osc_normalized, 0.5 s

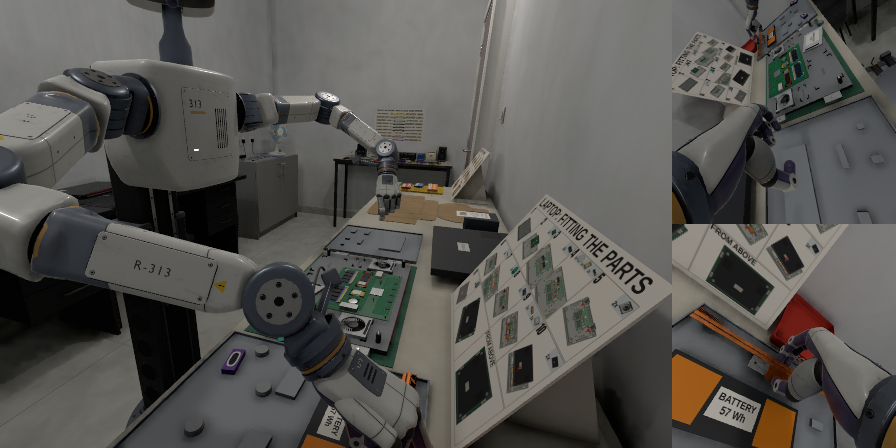R 659 -385 20, 7 0 -100, 100 1 7, 25, tips 15 27 124, 23 66 125, 6 66 124, -10 42 56, -22 42 51. L 495 323 91, 0 0 -100, -27 96 0, 34, tips 15 -13 109, 15 -80 110, 6 -44 75, -10 -40 66, -21 -39 60. Base. Camera 693 -665 380, -32 90 -30, 94 34 3

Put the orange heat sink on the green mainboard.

[0.000, 0.001, 0.112, 0.000, 0.000, 0.000, 0.81, -0.001, 0.011, -0.003, -0.002, -0.016, 0.002, 0.000, -0.008, -0.006, 0.000, 0.009, -0.005, 0.000, 0.000, 0.000, 0.000, 0.000, 0.000, 0.000, 0.000, 0.000, 0.30, 0.000, 0.000, 0.000, 0.000, 0.000, 0.000, 0.000, 0.000, 0.000, 0.000, 0.000, 0.000, 0.000, 0.000, 0.000, 0.000, 0.000, 0.000]
